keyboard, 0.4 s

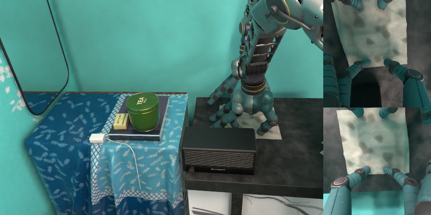R 319 802 1165, -3 98 -21, -97 2 23, 46, tips 0 -39 232, 37 164 207, 0 35 234, -37 165 206. L 290 802 973, 8 98 19, 96 -3 -27, 46, tips 0 39 232, 37 -159 211, 0 -36 234, -37 -164 207. Camera 1770, -6 56 83, 100 10 0

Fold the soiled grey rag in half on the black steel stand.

R> a1 f3 s1 L> f3
